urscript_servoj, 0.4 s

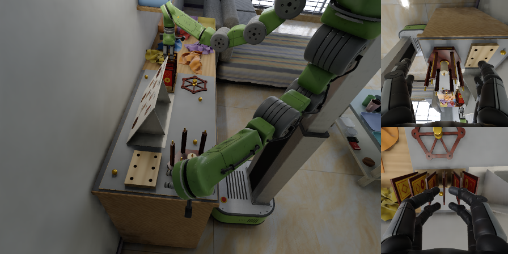R joints 22 35 14 61 125 142 14, 585 -405 1006, -1 0 -100, 3 100 0, 16, tips 19 -16 147, 18 16 147, -18 16 146, -18 -16 146. L joints 42 3 79 17 133 156 -108, 435 419 1035, -3 -42 -90, 100 -8 0, 126, tips 18 74 147, 18 -74 147, -18 -74 147, -18 74 147. Torso joints 828. Base. Camera 475 736 1645, -4 -68 -74, -100 -3 8
servoj([0.3922, 0.6031, 0.2476, 1.0581, 2.1815, 2.4708, 0.2474]) # right
rq_move(223) # right
set_thumb([0.019, -0.016, 0.147]) # right
set_index([0.018, 0.016, 0.147]) # right
set_middle([-0.018, 0.016, 0.146]) # right
set_ring([-0.018, -0.016, 0.146]) # right
servoj([0.7409, 0.0444, 1.3755, 0.2946, 2.3139, 2.7143, -1.8821]) # left
rq_move(0) # left
set_thumb([0.018, 0.074, 0.147]) # left
set_index([0.018, -0.074, 0.147]) # left
set_middle([-0.018, -0.074, 0.147]) # left
set_ring([-0.018, 0.074, 0.147]) # left
set_torso([0.828])
set_base([0.000, 0.000, 0.0000])

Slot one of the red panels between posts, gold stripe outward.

servoj([0.3911, 0.6008, 0.2331, 1.0680, 2.2051, 2.4415, 0.2709]) # right
rq_move(222) # right
set_middle([-0.018, 0.016, 0.147]) # right
set_ring([-0.018, -0.016, 0.147]) # right
servoj([0.7388, 0.0443, 1.3743, 0.2974, 2.3128, 2.7126, -1.8786]) # left
set_base([0.000, 0.000, 0.0001])
